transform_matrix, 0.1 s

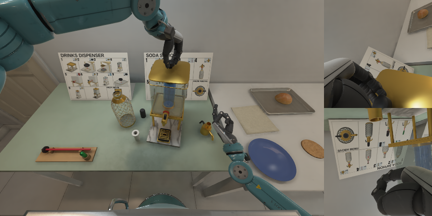R 450 -278 990, 72 -43 55, 65 71 -28, 0, tips 33 78 94, 29 110 121, 5 40 64. L 566 -36 1131, 2 -1 -100, -75 66 -2, 24, tips 15 -26 124, 21 -64 126, 4 -65 125. Base. Head 0 50. Camera 142 0 1369, 64 0 -77, 0 -100 0
right matrix: 0.266 0.645 0.716 0.450 -0.554 0.710 -0.434 -0.278 -0.789 -0.281 0.546 0.990; gripper: 0.000; thumb: 0.033 0.078 0.094; index: 0.029 0.110 0.121; middle: 0.005 0.040 0.064
left matrix: -0.659 -0.752 0.016 0.566 -0.752 0.659 -0.008 -0.036 -0.005 -0.017 -1.000 1.131; gripper: 0.024; thumb: 0.015 -0.026 0.124; index: 0.021 -0.064 0.126; middle: 0.004 -0.065 0.125
base: 0.000 0.000 0.000
head: 0.000 0.874

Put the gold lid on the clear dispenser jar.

right matrix: 0.266 0.645 0.716 0.449 -0.554 0.710 -0.434 -0.278 -0.789 -0.281 0.546 0.990
left matrix: -0.666 -0.746 0.016 0.562 -0.746 0.666 -0.008 -0.036 -0.005 -0.017 -1.000 1.128; gripper: 0.009; thumb: 0.016 -0.044 0.119; index: 0.021 -0.052 0.122; middle: 0.004 -0.058 0.122
